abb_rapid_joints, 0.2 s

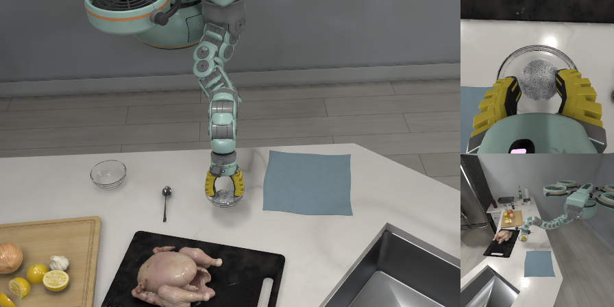R joints 85 19 -32 14 -36 -36 0, 583 -363 105, 20 -23 -95, -75 -66 0, 51. Torso joints 660. Camera 1414 -1152 1279, -53 52 -67, 72 69 -3
MoveAbsJ [84.7,19.3,-31.7,14.4,-35.9,-36.1,0.5], vmax, fine, tool0;
g_MoveTo 51.0;
Set_torso [659.5];

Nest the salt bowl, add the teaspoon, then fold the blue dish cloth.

MoveAbsJ [86.2,17.1,-32.3,17.6,-45.2,-37.6,-6.3], vmax, fine, tool0;
g_MoveTo 62.1;
